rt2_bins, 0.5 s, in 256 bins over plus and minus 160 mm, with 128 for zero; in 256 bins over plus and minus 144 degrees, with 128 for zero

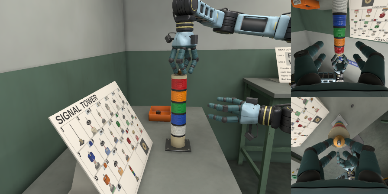R 510 -108 310, 0 0 -100, -69 -73 0, 23, tips 18 -21 130, 19 19 131, -19 16 130, -19 -17 130. L 398 -51 188, 88 -48 0, 48 88 0, 76, tips 19 46 131, 19 -46 131, -19 -46 131, -19 46 131. Base. Camera 551 650 407, 13 -96 -25, -99 -13 -2

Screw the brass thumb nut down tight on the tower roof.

0 130 129 128 128 128 122 243 128 141 120 128 111 113 128 113 117 128 143 116 128 128 128 128 128 128 81 128 128 128 128 128 128 128 128 128 128 128 128 128 128 128
